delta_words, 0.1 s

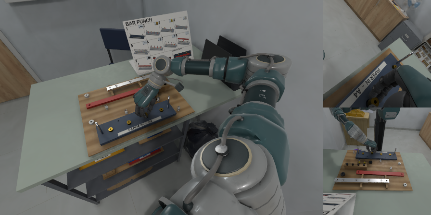R -70 499 391, -8 100 0, -73 -6 -68, 8, tips 15 35 124, 24 57 126, 6 59 125, -10 43 56, -22 42 51. Base. Camera 1348, 0 76 65, 100 0 0

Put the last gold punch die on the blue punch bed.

R down 4 close 8t501513496i498493498m500492497r500499500l501500500
